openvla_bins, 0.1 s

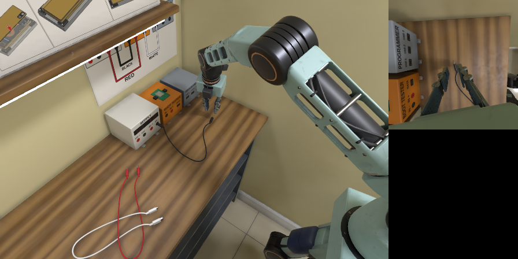R 71 -92 1003, 7 48 87, 93 29 -23, 28. Camera 761, 2 -67 -74

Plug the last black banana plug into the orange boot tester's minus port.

128 131 130 128 129 129 52
